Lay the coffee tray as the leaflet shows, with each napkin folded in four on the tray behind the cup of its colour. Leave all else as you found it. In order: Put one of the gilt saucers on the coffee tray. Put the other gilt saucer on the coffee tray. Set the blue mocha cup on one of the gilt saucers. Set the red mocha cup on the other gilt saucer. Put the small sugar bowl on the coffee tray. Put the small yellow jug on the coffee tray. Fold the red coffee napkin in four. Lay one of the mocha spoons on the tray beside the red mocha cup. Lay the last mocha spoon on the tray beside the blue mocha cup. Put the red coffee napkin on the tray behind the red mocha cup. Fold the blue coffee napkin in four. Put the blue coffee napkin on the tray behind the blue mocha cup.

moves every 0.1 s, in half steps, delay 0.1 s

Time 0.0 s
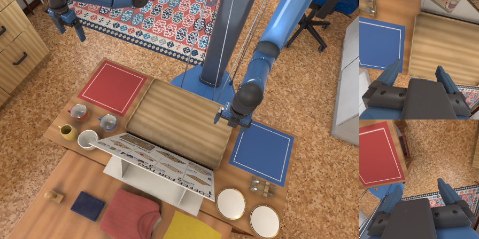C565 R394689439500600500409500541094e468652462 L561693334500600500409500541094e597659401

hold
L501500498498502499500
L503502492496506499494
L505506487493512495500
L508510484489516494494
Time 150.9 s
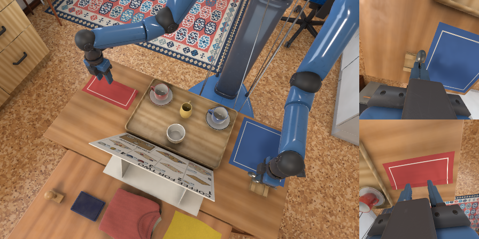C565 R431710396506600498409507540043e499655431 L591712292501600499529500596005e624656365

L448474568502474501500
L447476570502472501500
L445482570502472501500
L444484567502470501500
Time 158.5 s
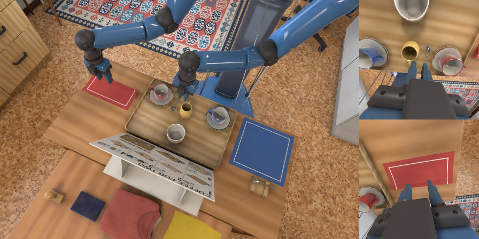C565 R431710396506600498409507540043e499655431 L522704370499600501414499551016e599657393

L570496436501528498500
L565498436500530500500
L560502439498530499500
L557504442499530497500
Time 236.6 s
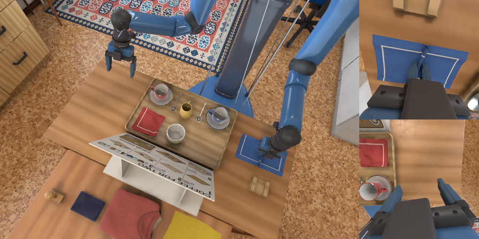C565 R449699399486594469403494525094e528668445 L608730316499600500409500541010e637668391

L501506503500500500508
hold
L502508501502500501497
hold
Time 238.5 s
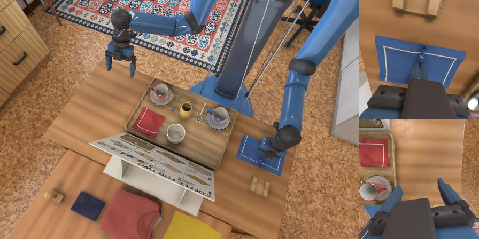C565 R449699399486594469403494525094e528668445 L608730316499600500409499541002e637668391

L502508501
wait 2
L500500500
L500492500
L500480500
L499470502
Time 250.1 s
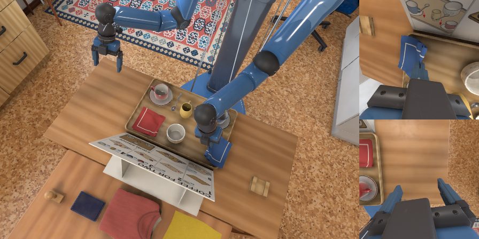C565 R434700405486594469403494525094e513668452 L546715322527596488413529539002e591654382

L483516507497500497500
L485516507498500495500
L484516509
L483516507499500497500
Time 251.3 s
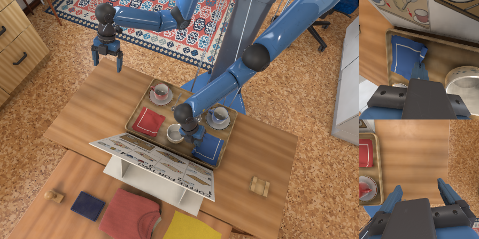C565 R434700405486594469403494525094e513668452 L535726327535592484416539538002e576644379

L489506507499500497500
L492504506
L495502502
hold
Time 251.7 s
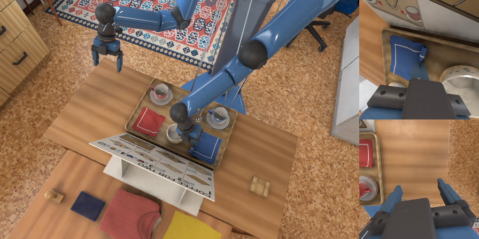C565 R434700405486594469403494525094e513668452 L533727328537592484416540538002e573640378

hold
L500500500
hold
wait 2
L500498500501500498514
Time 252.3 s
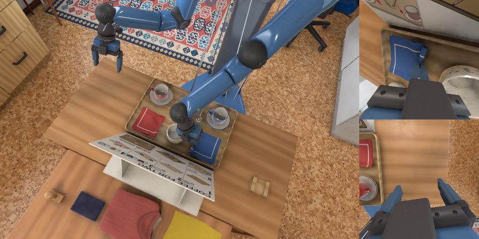C565 R434700405486594469403494525094e513668452 L533727328536592484416540538002e572640378

L500496500501500498512
L500494500
hold
hold
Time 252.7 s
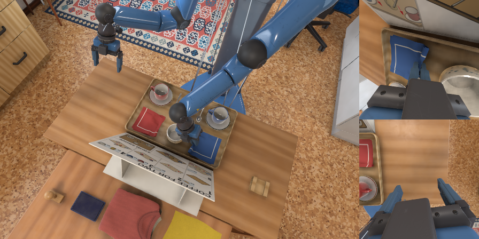C565 R434700405486594469403494525094e513668452 L533727328537592484417540538016e572639378

L502498501
L500494500499500502500
L497490501502500507500
L495482502503500510500
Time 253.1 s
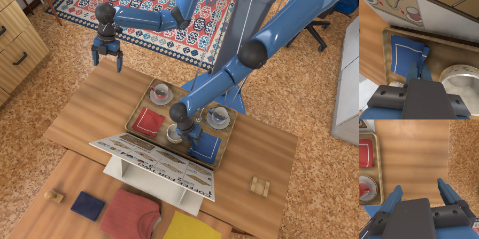C565 R434700405486594469403494525094e513668452 L533726328536592484416539538014e574642379

L497476503505500510500
L499472502506500513500
L499468502507500515500
L499466504507500515500
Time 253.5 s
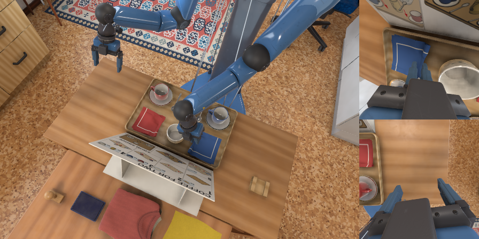C565 R434700405486594469403494525094e513668452 L532720329527596488413529539014e581649381

L501468503506500513503
L505468504506500513500
L509468505506500513500
L511470506506500513500
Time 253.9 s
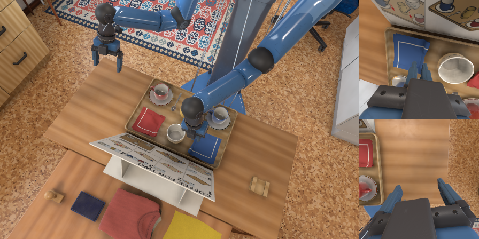C565 R434700405486594469403494525094e513668452 L533713329516598493410518541017e587653383

L509474503505500510495
L509480503504500508500
L507482505504500508500
L505488504502500505505
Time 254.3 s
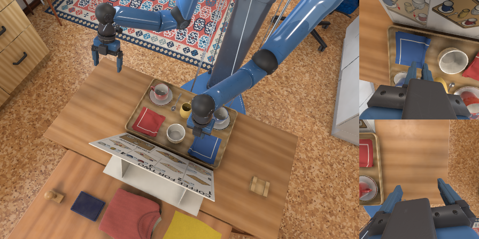C565 R434700405486594469403494525094e513668452 L535707330508600496409509541017e592656384

L504492501503500503500
hold
hold
hold
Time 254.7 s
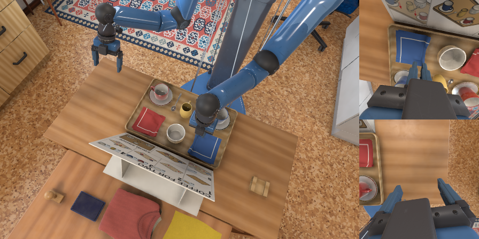C565 R434700405486594469403494525094e513668452 L536706331506600498409507541012e592656384

hold
L500498500
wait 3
L501506504
L502512507501500503503
L502518511
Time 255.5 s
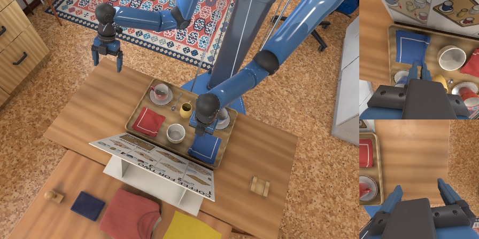C565 R434700405486594469403494525094e513668452 L536707331506600498409506541012e593657384

L503524514501500504500
L506530519502500505495
L506534519502498505500
L504536518502500505500
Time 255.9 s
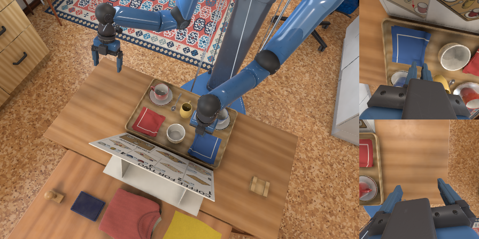C565 R434700405486594469403494525094e513668452 L537712334503600499409503541015e596659387

L503534516502500505504
L502528511
L502524507
L501518504
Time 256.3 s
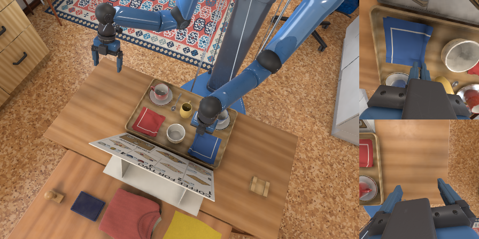C565 R434700405486594469403494525094e513668452 L537720338500600500409500541009e598660389

L501512503
L502506501
hold
L500500500
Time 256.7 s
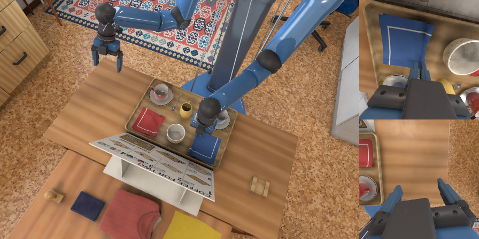C565 R434700405486594469403494525094e513668452 L537722338500600500409500541009e598661389

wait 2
L500502500
L500506500
L500508500
L500510500
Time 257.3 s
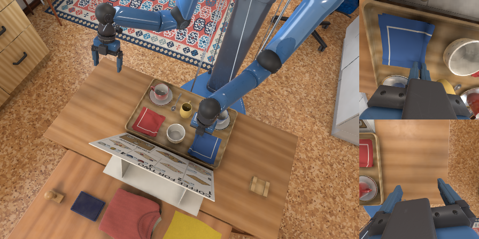C565 R434700405486594469403494525094e513668452 L537723338500600500409500541009e598661389

L500510500
L500508500
L500508500
L501510503
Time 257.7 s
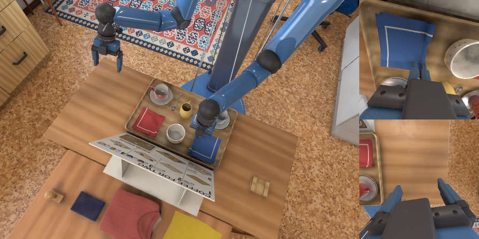C565 R434700405486594469403494525094e513668452 L537725338500600500409500541009e598660389

L501510503
L500508500
L500508500
L500508500
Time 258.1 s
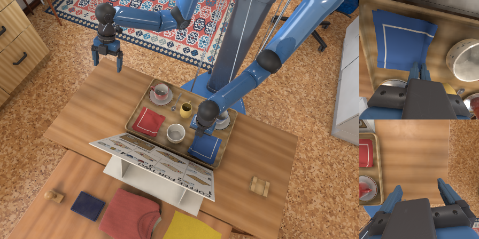C565 R434700405486594469403494525094e513668452 L537727338500600500409500541009e598660389

L500506500
L500502500
hold
hold
L500502500
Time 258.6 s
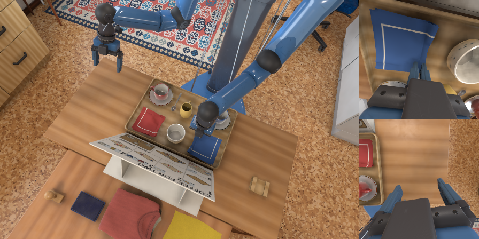C565 R434700405486594469403494525094e513668452 L537729338500600500409500541009e598660389

L500496500
L500482500
L500466500
L501452503
L506440502499500502503
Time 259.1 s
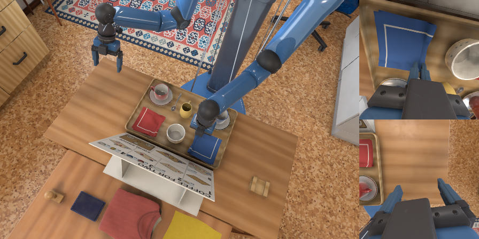C565 R434700405486594469403494525094e513668452 L537723338500600500409500541009e598661390

L514430497497500501500
L529434489496500501515
L548448483495500502500
L565464479492500504527
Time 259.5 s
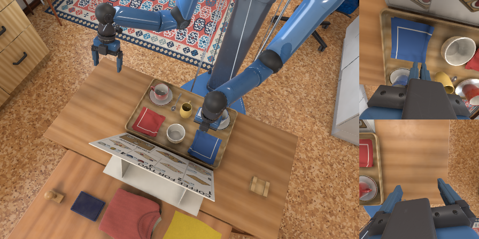C565 R434700405486594469403494525094e513668452 L542709337498600498409499541013e603663391

L574472478490500503500
L576478478490500503513
L576482478490500503500
L579484482490500503510
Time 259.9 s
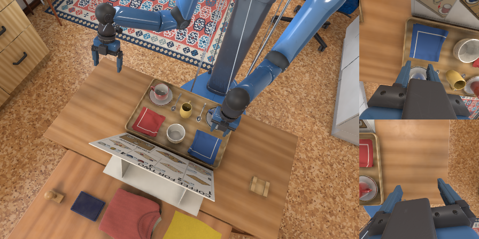C565 R434700405486594469403494525094e513668452 L558703332495599491409499541047e613666396

L580488484490500503500
L579492488490500503508
L580496490490500503500
L581498493490500503508
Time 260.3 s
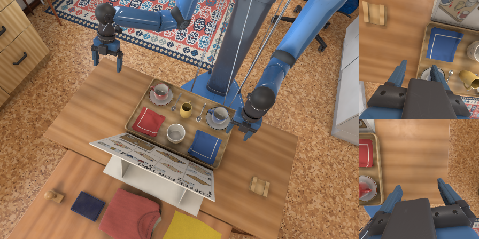C565 R434700405486594469403494525094e513668452 L576701328492598484409499541066e622669403

L579498494490500503500
L579498494490500503508
L581498493490498503500
L577498494490498503506
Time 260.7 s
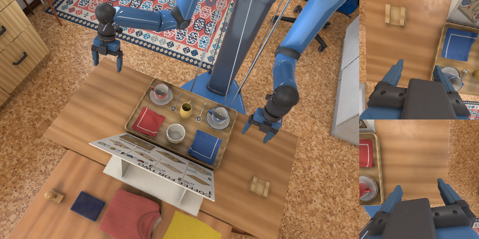C565 R434700405486594469403494525094e513668452 L593700327489597477409499542082e628670412

L570498493490500503500
L560498494493500502504
L550500497496500501500
L539500497496500501500
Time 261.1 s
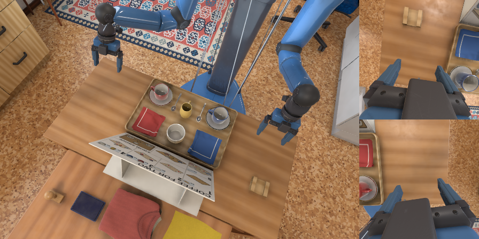C565 R434699405486594469403494525094e513668452 L608700325486595471409499541092e629670417

L529498497
L518498498
hold
hold
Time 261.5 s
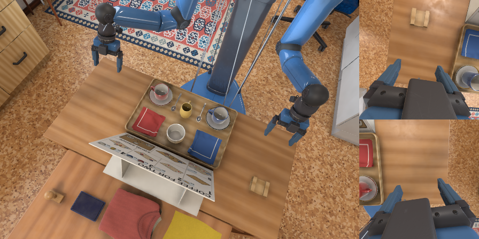C565 R434700405486594469403494525094e513668452 L614700325486594470409500541092e629670418

hold
hold
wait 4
L500500500499500502500
hold
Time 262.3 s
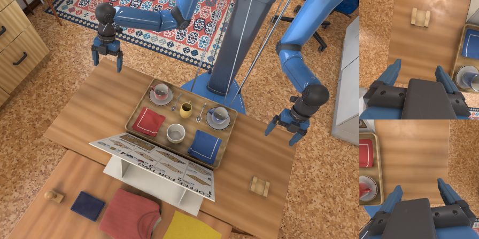C565 R434700405486594469403494525094e513668452 L613700325486594470409500541092e629670418

hold
hold
hold
hold
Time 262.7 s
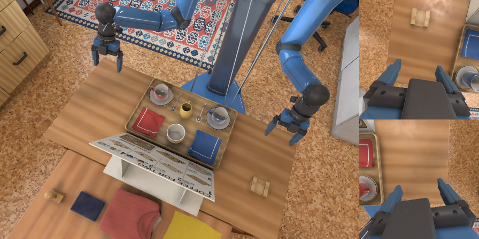C565 R434700405486594469403494525094e513668452 L613700325485594469409499541092e629670418

hold
hold
hold
hold
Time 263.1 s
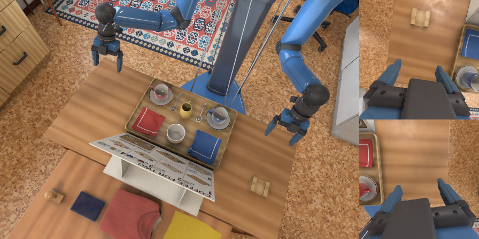C565 R434700405486594469403494525094e513668452 L613700325485594469409499541092e629670418

done
